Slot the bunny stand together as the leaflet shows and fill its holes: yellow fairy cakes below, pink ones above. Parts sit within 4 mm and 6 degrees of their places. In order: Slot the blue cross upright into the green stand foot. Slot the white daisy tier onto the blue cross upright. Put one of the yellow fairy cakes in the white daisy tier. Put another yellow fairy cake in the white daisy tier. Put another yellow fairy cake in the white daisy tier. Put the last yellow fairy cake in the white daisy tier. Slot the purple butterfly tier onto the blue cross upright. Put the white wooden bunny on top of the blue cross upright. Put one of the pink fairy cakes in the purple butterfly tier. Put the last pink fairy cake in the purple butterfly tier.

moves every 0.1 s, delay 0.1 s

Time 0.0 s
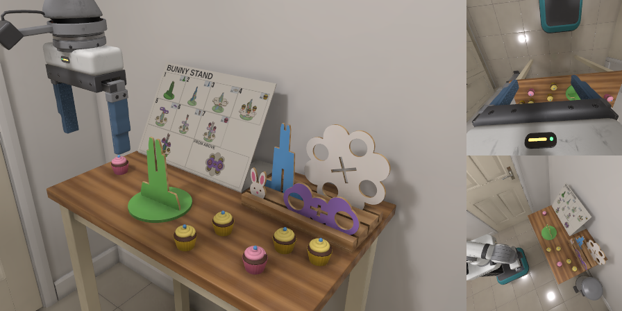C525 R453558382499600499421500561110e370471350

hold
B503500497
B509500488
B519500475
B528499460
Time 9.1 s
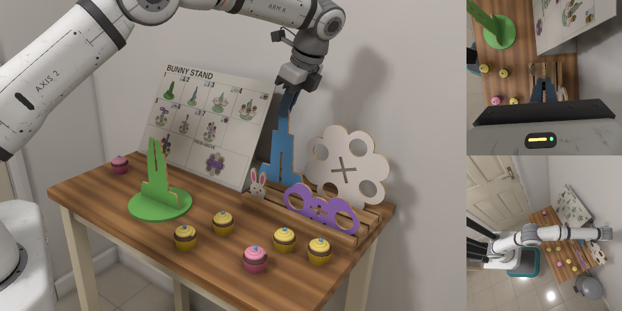C525 R528580477473594521559499581005e466509417

R474470506500480499500
R473469505500480499500
R473469506500480499500
R473471506500480499500
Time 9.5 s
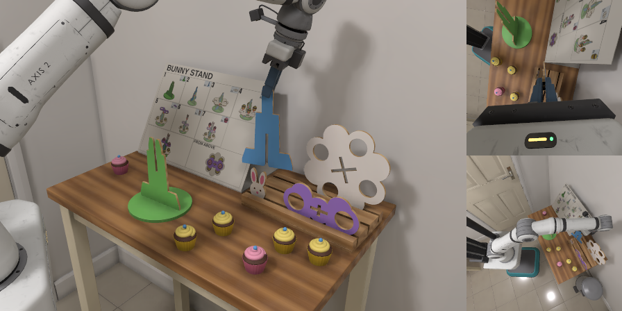C525 R517569479470594513535499594005e460504419

R472473505500480499500
R471473502499480499500
R472475500499480500500
R472477500500480500500
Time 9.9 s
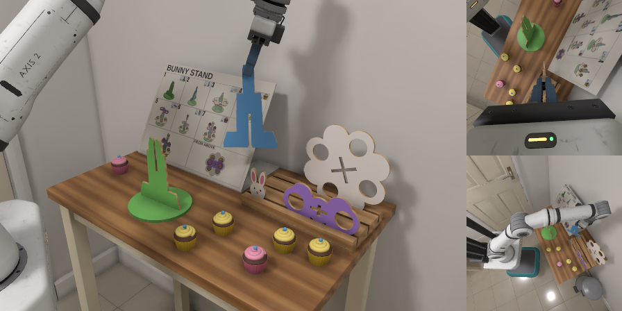C525 R506557481469595504507499600005e453499420

R472480500500481500500
R470481499499481500500
R468483498499480501500
R467485497499480501500
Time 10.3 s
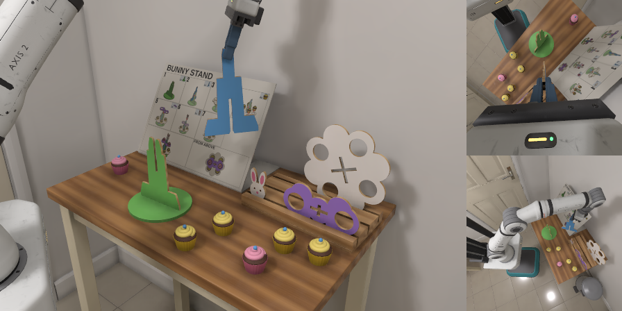C525 R494548480469595494479499598005e445494420

R465486494500480501500
R463487491500480501500
R462488490499480501500
R462489489499480501500
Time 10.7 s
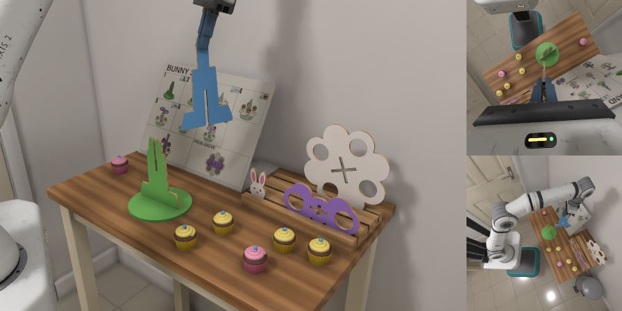C525 R481543478471595485452499588005e435487417

R461491489499480501500
R461492489499481501500
R461494490499481501500
R464497491499483501500
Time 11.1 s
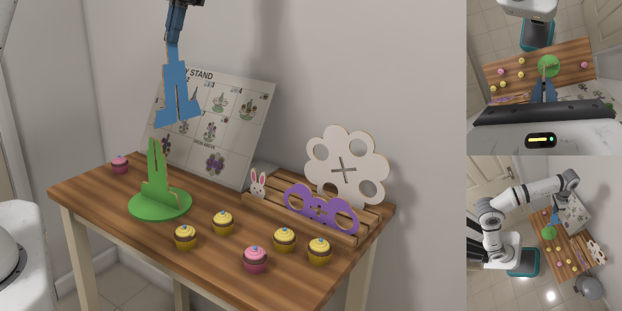C525 R465539473476594476429500571005e424481412

R476506494499488501500
R488515498500493501500
R497517500
R499512500
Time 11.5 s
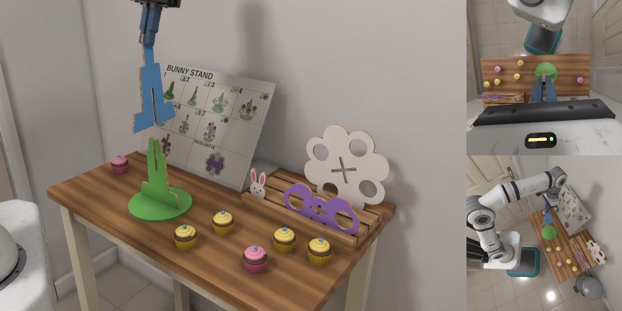C525 R454541470480594472418500557005e418478408

R499505499
R500502500
hold
hold
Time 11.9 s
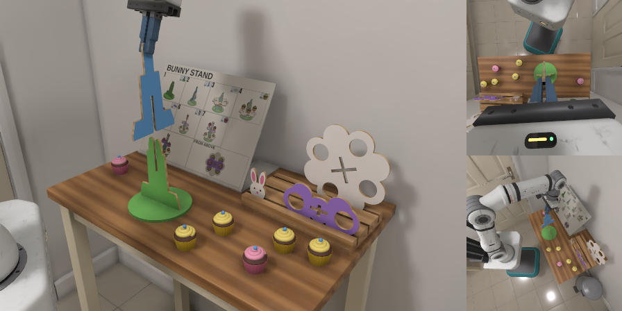C525 R454545470480594472417499556005e418478408

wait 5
R500500501
hold
hold
hold
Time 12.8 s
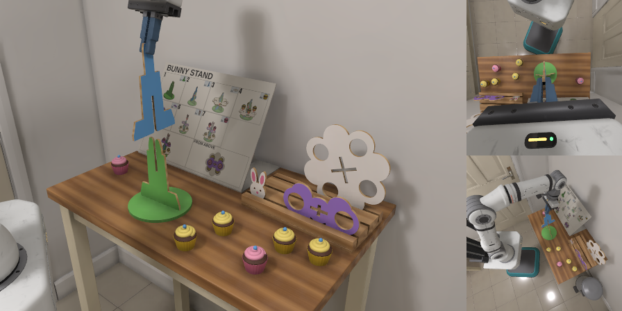C525 R454545470480594472417499556005e418478409

R500499499499500500500
R500499498
R500501499
R499504499
R500507500
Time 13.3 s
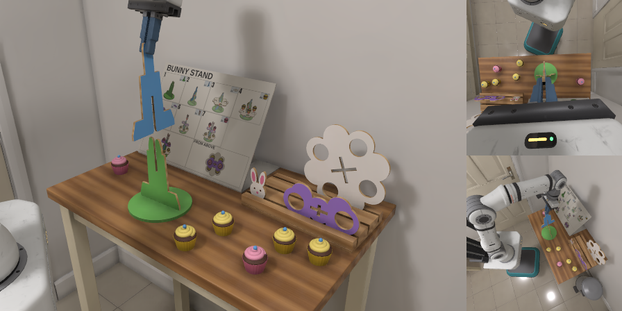C525 R454545470480593471417500556005e418478409

R500509500
R500512500
R500517500
R500523500
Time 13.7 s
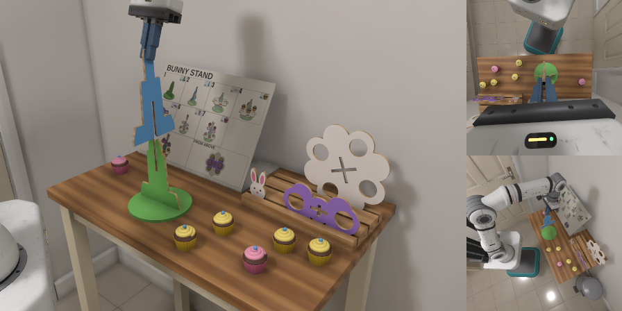C525 R454549470480593471417500556005e418478409

R500529499
R500533500
R499533500
R499529501
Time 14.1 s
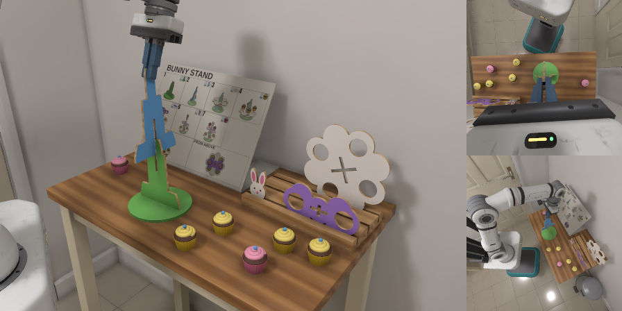C525 R454560470480593471417500556005e420479411

R499523500
R499518500
R500515500
R500517500
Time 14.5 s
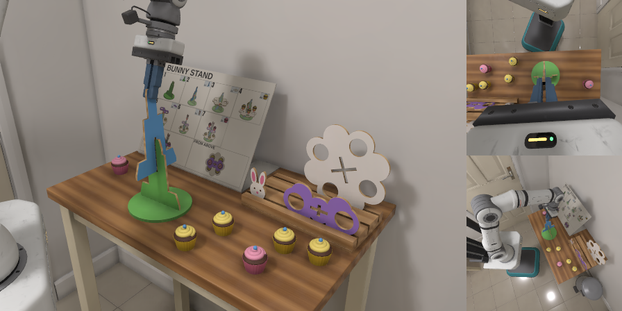C525 R454571470480593471417500556005e421481414

R501522499
R501528500500500501500
R501532502
R500530501
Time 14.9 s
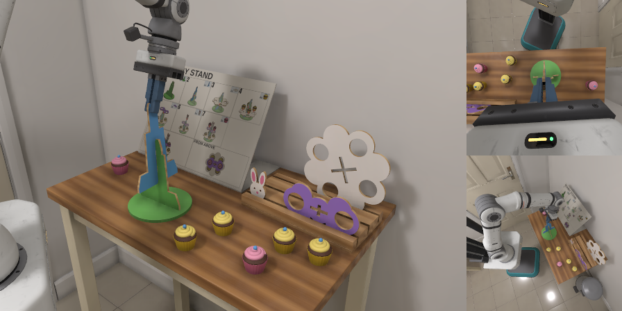C525 R454579470479593471417499556005e423482417

R500525500
R500517500
R501512500
R500507499
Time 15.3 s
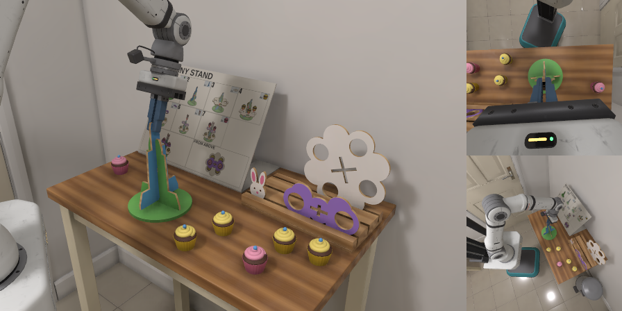C525 R454590470479593471417499556005e426485421

R500504499
hold
hold
R500501500500500500525
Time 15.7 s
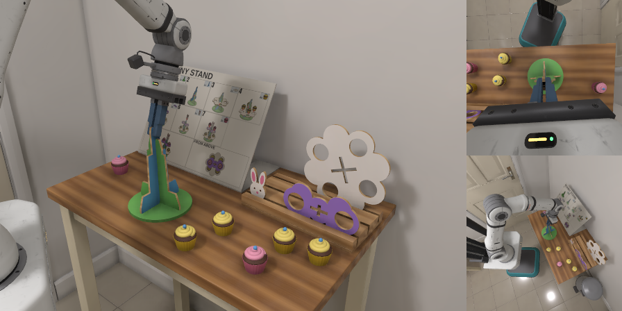C525 R454592470479593471417499556005e426486421

hold
hold
hold
hold
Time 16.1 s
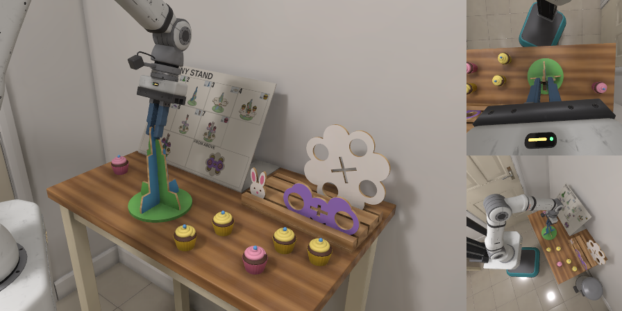C525 R454592470479593471417499556019e426486421

R500499499
hold
hold
R500500500
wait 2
R502487504
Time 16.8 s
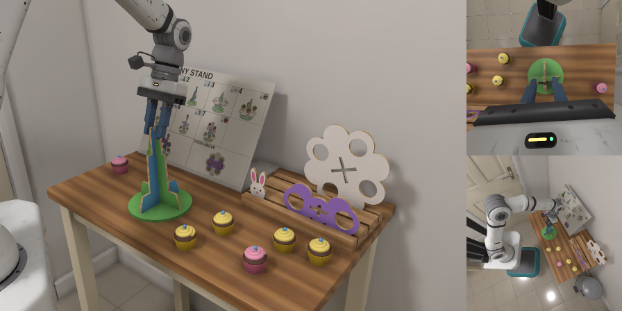C525 R454592470479593471417499556030e426486421

R504475509500499500500
R509470510499496500500
R516474508497491500500
R527483504496486500500
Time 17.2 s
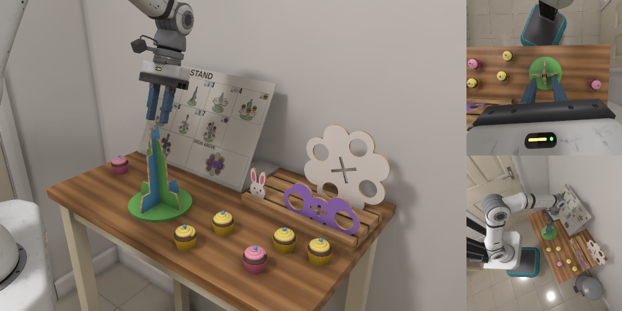C525 R457583473480593470415500553030e425485421

R535492501495483500500
R541498499495481500500
R545500500495481500500
R548500500495481499500
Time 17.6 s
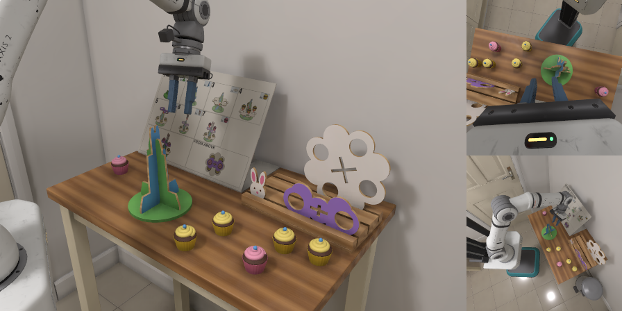C525 R472580474489591460405502531030e430490425

R550500500495480499500
R550499500495480499500
R550499500495481499500
R549498501495481499500
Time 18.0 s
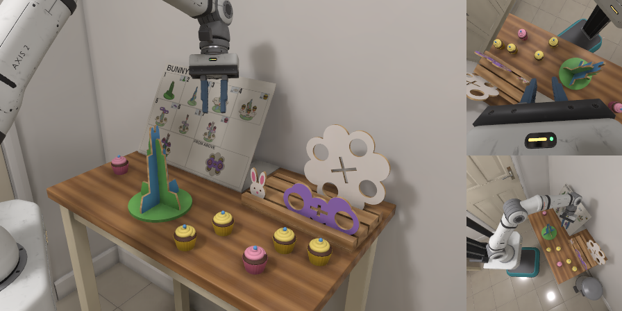C525 R493579474502588452400504504030e438497431

R547498503495480499500
R547499503495480499500
R549500502495480499500
R550501500495480499500
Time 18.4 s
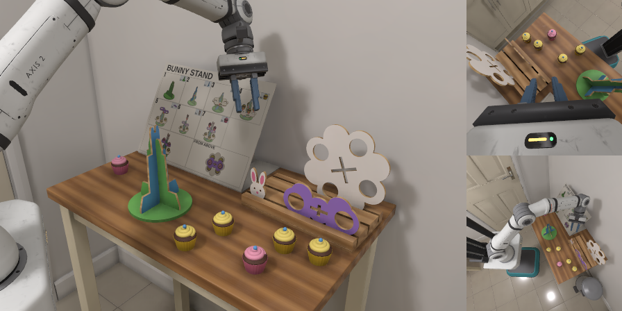C525 R513579476516584448403504476030e445505435

R549500499495480499500
R549499500495481499500
R548499502495481499500
R547500503495480499500
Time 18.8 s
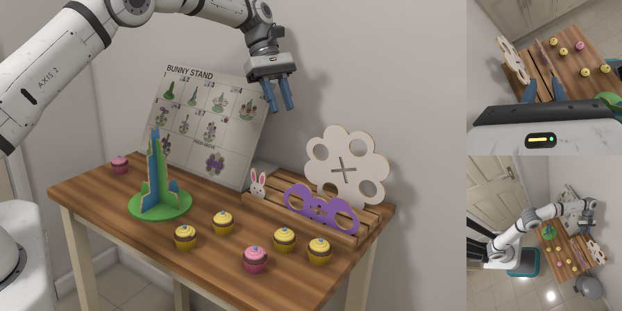C525 R533578476530580449413501451030e453514438

R545500504495480500500
R540500503496480500500
R534502502496482499500
R524506497497487499500
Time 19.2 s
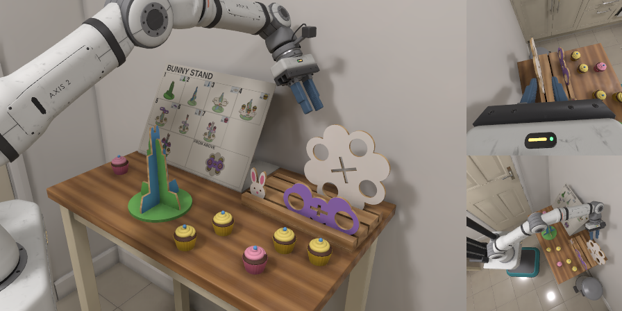C525 R551579478543577454430496429030e459523439

R515511494499493499500
R508510494
hold
hold
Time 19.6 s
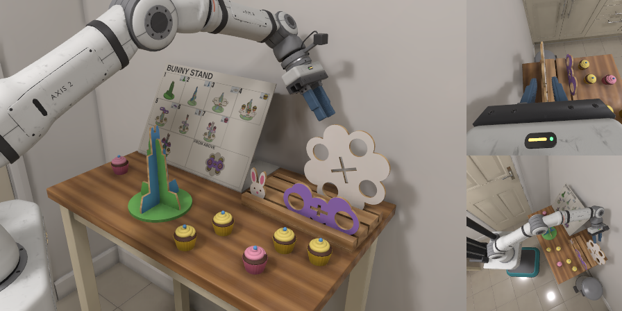C525 R556582476548576456436496423030e462523437

hold
R503506498
R506512495
R509517492
